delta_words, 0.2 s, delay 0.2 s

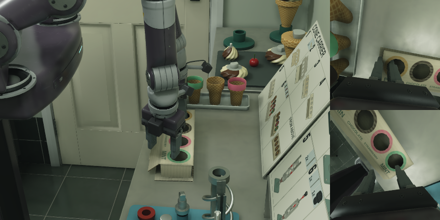R -23 704 1006, -2 98 17, 85 11 -51, 57. L 31 741 1234, 13 99 2, -7 3 -100, 18. Base. Camera 777, -1 51 86, 100 3 0

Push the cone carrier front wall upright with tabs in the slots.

R left 1 down 1 tipaway 1 ccw 27 tipright 5 L right 0 tipaway 0 close 6 B500500500
